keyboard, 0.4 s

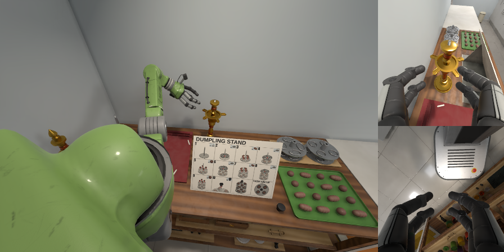R 237 846 -117, 0 100 0, -64 0 76, 29, tips 18 -23 147, 18 23 146, -18 23 146, -18 -23 147. L 33 439 694, 80 60 5, 6 0 -100, 63, tips 19 40 146, 18 -39 147, -18 -40 146, -18 40 147. Base. Head 50 42. Camera 1588, 0 67 74, 100 0 0

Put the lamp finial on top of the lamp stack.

L> a87 f53 w21 q11 j2
